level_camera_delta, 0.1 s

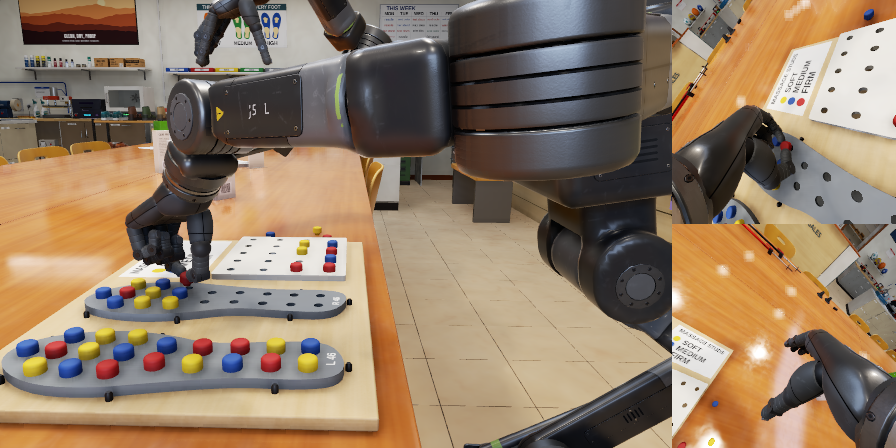R -180 -93 901, 0 100 0, -100 0 6, 96, tips 15 -12 123, 21 106 124, 4 106 125, -13 107 122, -28 104 102. L -182 200 557, 0 100 0, 74 0 -68, 4, tips 18 -33 106, 18 -60 108, 7 -44 65, -10 -43 57, -22 -41 52. Camera 230, 0 22 97, 100 -1 0

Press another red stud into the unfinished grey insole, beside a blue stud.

R500500500500500500500 L501503499500500500497t500499499i501504498m500500500r500500500l500499500
